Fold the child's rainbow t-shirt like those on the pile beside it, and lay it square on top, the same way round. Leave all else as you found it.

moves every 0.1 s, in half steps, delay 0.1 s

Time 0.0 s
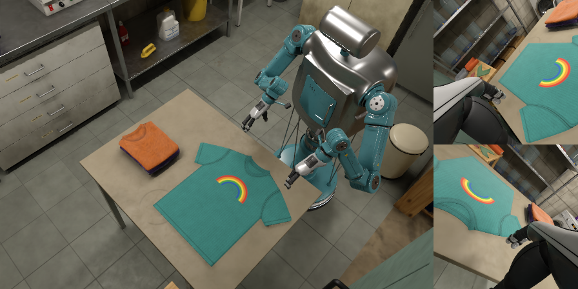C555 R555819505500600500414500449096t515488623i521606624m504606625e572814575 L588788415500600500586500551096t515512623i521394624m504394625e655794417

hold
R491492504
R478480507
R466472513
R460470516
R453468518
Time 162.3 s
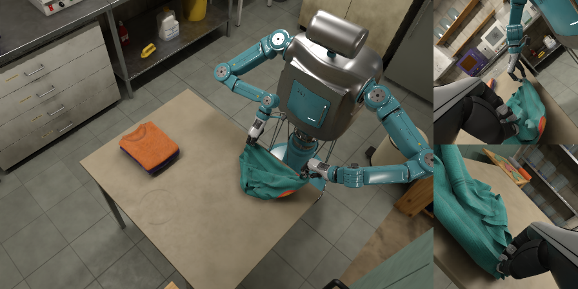C555 R553830487498600498435497424000t513544624i518556625m503554625e519791560 L600803428478596516577528442000t515468624i521453624m503456624e698762416

R481456502497500503500e484476501 L495486495502494502500
R479456502497500503500e481472504 L493486494502494502500
R477454503495502503500 L493486494502492502500
R472454504497502503500 L493486492502492502500
R470454506497502503500 L493484492500494502500
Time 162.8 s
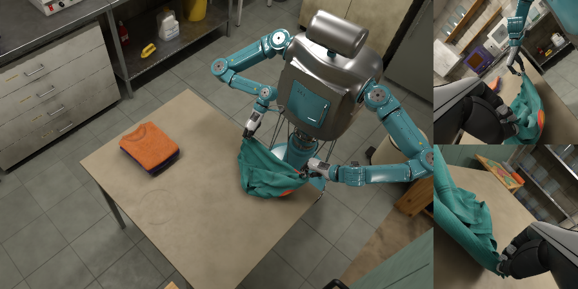C555 R547818488495600495435493425000t513544624i518556625m503554625e514785561 L599799427475595516580530448000t515468624i521453624m503456624e699761416

R471456504497500503500 L493484492500494502500
R471458504497500503500 L493484492502492502500
R469458503497502503500 L493486492502492502500
R465460503495502503500 L493486494502492502500
R467464503 L495486495502494500500
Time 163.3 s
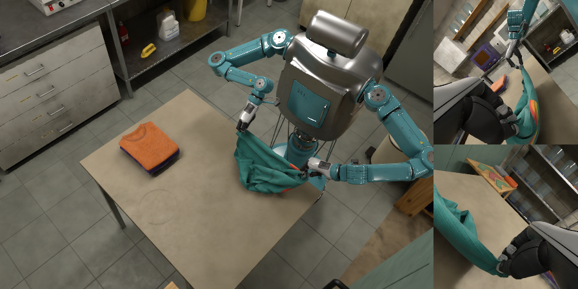C555 R538807489492599492434489425000t513544624i518556625m503554625e511778566 L597795425472595515582532453000t515468624i521453624m503456624e699760416

R479478502 L495486495502494500500
L497490495
hold
R500500500
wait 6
R493490496498500502500e496488499 L497492495500496500500
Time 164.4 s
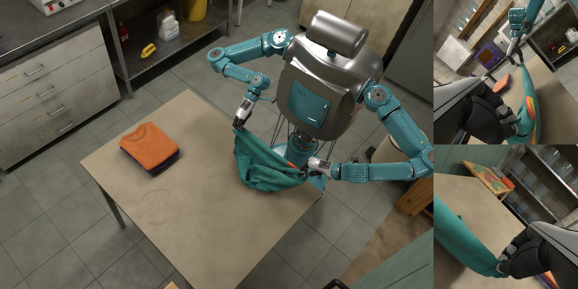C555 R536804489492599491434488426000t513544624i518556625m503554625e510776567 L596793424471594516584533456000t515468624i521453624m503456624e699759415

R485478493497500503500 L492482490500494502500
R480470489497500503500 L488474487500494502500
R478468487497500503500 L486472487500494502500
R476466487495500503500 L487468485500492502500
R474462486495500503500 L485466484500490502500
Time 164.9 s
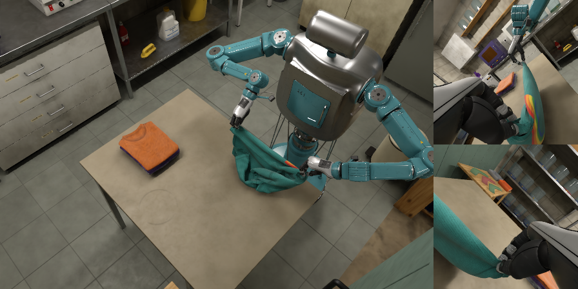C555 R531797487489599489435485426000t513544624i518556625m503554625e508771567 L594787421469594514585534460000t515468624i521453624m503456624e697759415

R472460486495500503500 L483464482500490502500
R471458483495500505500 L481464482500490502500
R469456481495500505500 L482462480502490502500
R469454481495500505500 L482460480502488502500
R469452481495500505500 L481460475500488502500
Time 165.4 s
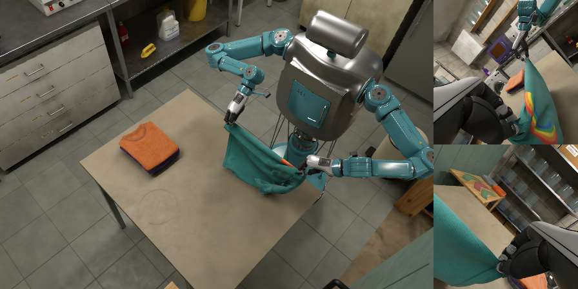C555 R523786482486598484435479427000t513544624i518556624m503554625e507766566 L589778416467594512588535468000t515468624i521453624m503456624e693757413

R469450481492500507500 L479458475499488504500
R467450481492500507500e495474497 L477456475499488504500e479484491
R465450482493502505500 L477456473500488502500
R465450482495502505500 L477456473502488502500
R467450481495500505500 L477460475502488502500
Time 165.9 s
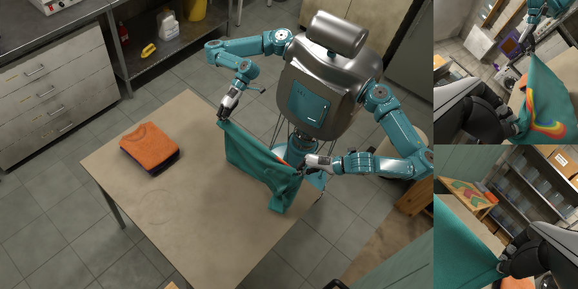C555 R515773477481596479436472429000t513544624i518556624m503554625e506760564 L583766410464593508590537478000t515468624i521453624m503456624e687754410

R467450481492500507500 L476460476499488504500
R469450483492500507500 L476460476499488504500
R471450483495500505500 L476460476500488502500
R471450481495500505500 L477464475500488502500
R471454481495500505500 L478464477500488502500
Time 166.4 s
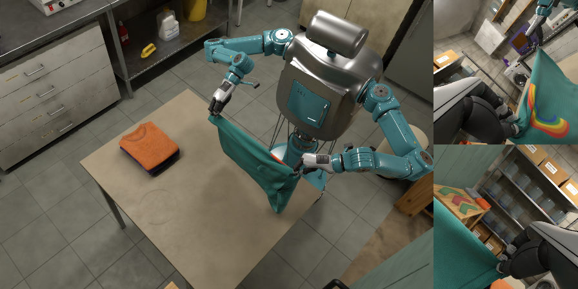C555 R506760472477594475437466430000t513544624i518556624m503554625e505755561 L576756403461592505591540488000t514468624i521453624m503456624e680751408

R473454484495500505500 L478464477500490502500
R475456484495500505500 L480466479500490502500
R477458485495500505500 L482470480500490502500
R479462485495500505500e500480492 L483474482500492502500
R482466488495500503500 L485476482500492502500
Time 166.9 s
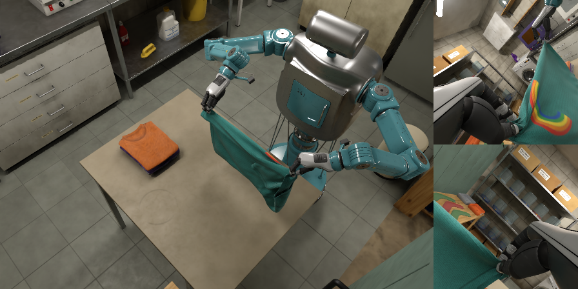C555 R499748467473592471439460431000t513544624i518556624m503554625e505750558 L571747397459591501591541496000t514468624i521453624m503456624e673748407

R484470488495500503500 L485478484500492502500
R488474491 L489480485500494502500
R491484496 L494488490
hold
R500500500
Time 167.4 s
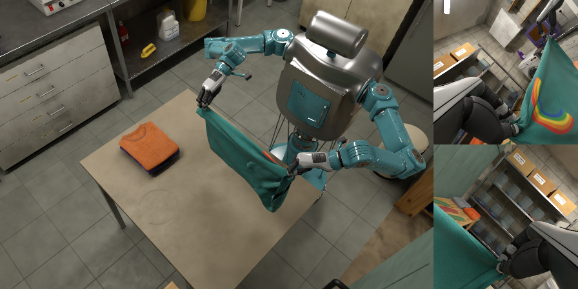C555 R496742465472591469440458432000t513544624i518556624m503554625e505748556 L568743394458591499591542500000t514468624i521453624m503456624e670746407

hold
hold
hold
hold
hold
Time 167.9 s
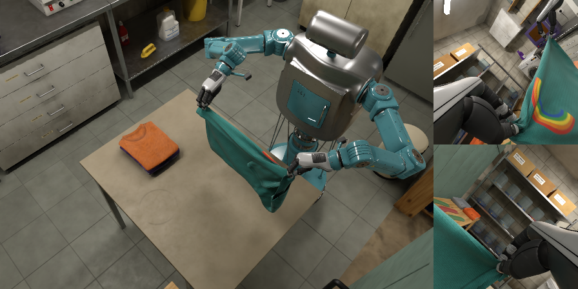C555 R496742465472591468440458432000t513544624i518556624m503554625e505748556 L568743394458591499591542500000t514468624i521453624m503456624e670746407

hold
hold
hold
hold
hold
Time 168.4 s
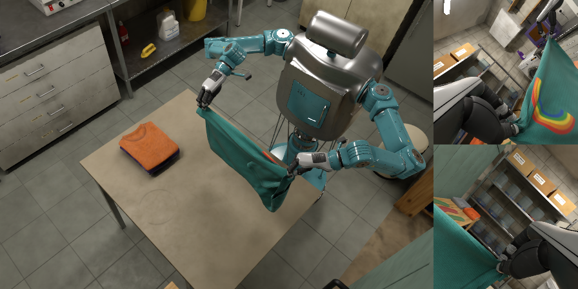C555 R496742465472591468440458432000t513544624i518556624m503554625e505748556 L568743394458591499591542500000t514468624i521453624m503456624e670746407

hold
hold
hold
hold
hold
